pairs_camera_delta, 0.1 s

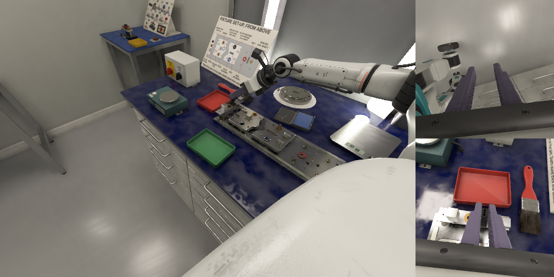R 113 -187 739, -48 12 87, 73 -48 48, 12. L -355 202 231, 0 69 72, -54 -60 58, 35. Base. Head -34 46. Camera 486, 0 -70 -72

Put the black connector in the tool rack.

R: position x=+0 y=+3 z=+4 grip=-4 | base forward=+0 left=+0 turn_left=+0.0
